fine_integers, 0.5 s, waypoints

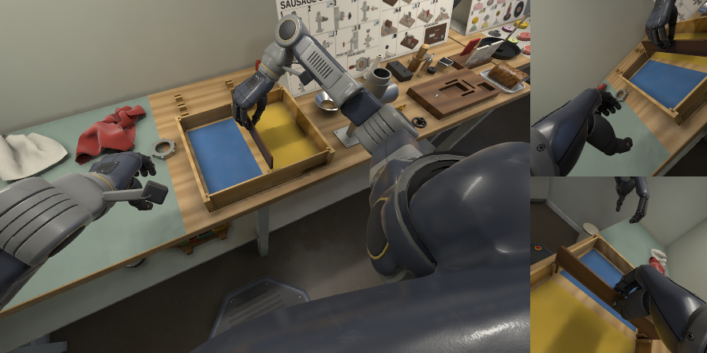R 532 -187 965, -1 10 -100, -12 99 10, 0, tips 15 40 123, 22 55 125, 4 54 125, -13 52 122, -27 52 109. L 401 95 1021, 14 -4 -99, -96 26 -14, 60, tips 15 -9 124, 21 -84 125, 4 -84 125, -12 -85 121, -28 -87 109. Base. Head -25 58. Camera 96 -30 1426, 48 -22 -85, -42 -91 0
53166,-18749,96540,1894,-31314,-1511,20,1532,3961,12303,2236,5545,12486,410,5417,12476,-1279,5204,12224,-2662,5222,10855,40129,9459,102081,-18547,24197,-1708,5959,1535,-925,12389,2086,-8375,12502,374,-8392,12516,-1234,-8455,12118,-2782,-8716,10935,0,0,0,-4370,10140

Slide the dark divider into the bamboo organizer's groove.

53166,-18749,96140,1897,-31315,-1510,0,1681,6465,11102,2005,3929,11717,479,4816,12166,-1226,4846,12041,-2729,5240,10876,40144,9478,102064,-18697,24203,-1597,5928,1549,-901,12388,2080,-8314,12502,380,-8350,12518,-1230,-8475,12119,-2798,-8699,10935,-54,-62,-1,-4380,10116
